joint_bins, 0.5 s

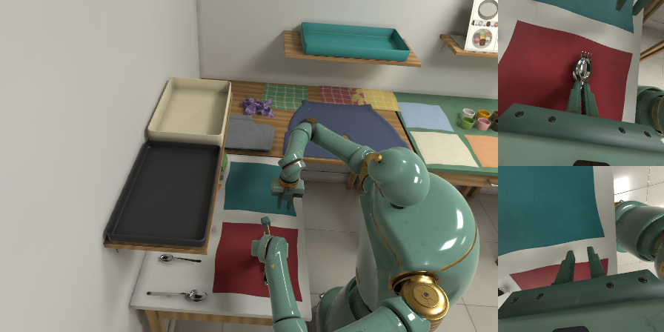R joints 104 52 -77 129 -128 123 125, 436 -197 62, 0 0 -100, -100 0 0, 24. L joints 99 31 -83 111 111 -71 7, 495 -19 41, 0 -57 -82, -100 0 0, 4. Torso joints 155. Base. Camera 578 648 1028, 0 -74 -68, -100 -5 5

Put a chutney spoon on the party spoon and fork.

128 128 128 128 128 128 128 57 128 128 128 128 128 128 128 38 128 128 128 128
